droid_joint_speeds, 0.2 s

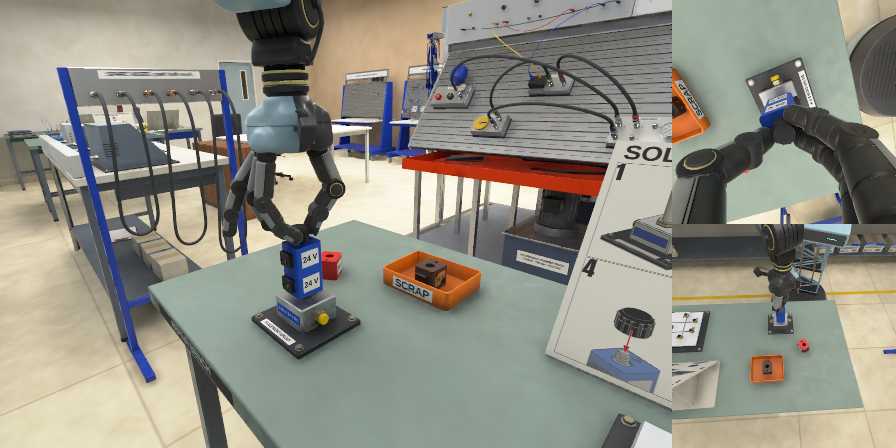R joints 50 61 80 105 -63 74 -126, 699 9 965, 0 0 -100, -100 8 0, 19, tips 0 -22 175, 30 8 176, 0 21 177, -30 95 176. Torso joints 472. Camera 574 -483 1135, 34 88 -33, 93 -37 -4

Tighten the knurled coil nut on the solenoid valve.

[-0.05, -0.17, -0.18, -0.03, 0.16, -0.16, 1.26, 0.97, 0.000, 0.004, -0.005, 0.000, 0.000, 0.000, 0.000, 0.000, 0.000, 0.000, 0.000, 0.000, -0.003]
